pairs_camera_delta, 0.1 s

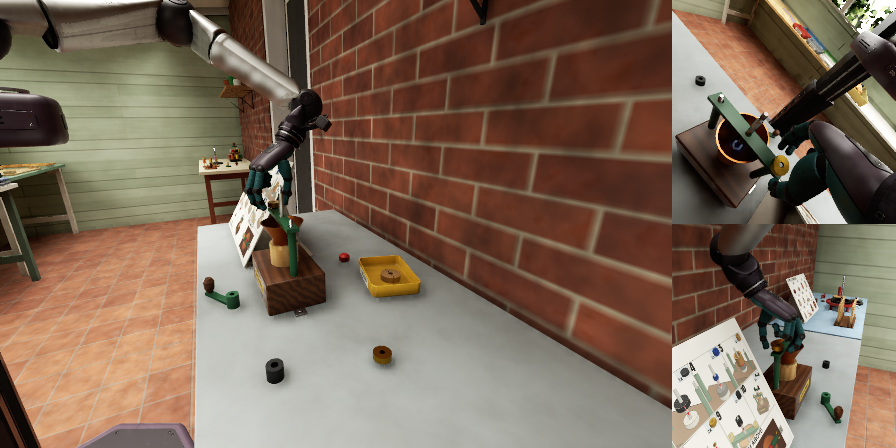R -144 -51 687, 1 95 32, -76 21 -61, 43, tips 15 18 124, 24 76 125, 6 76 126, -10 40 66, -21 39 60. Base. Camera 348, -2 -95 -31

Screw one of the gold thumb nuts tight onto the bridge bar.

position x=+0 y=-2 z=+1 rotation rx=-1.0 ry=-34.1 rz=-11.4 thumb thumb_x=+0 thumb_y=+0 thumb_z=+0 index index_x=+0 index_y=+1 index_z=+0 ring ring_x=+0 ring_y=+0 ring_z=+0 little little_x=+0 little_y=+0 little_z=-1 | base forward=+0 left=+0 turn_left=+0.0
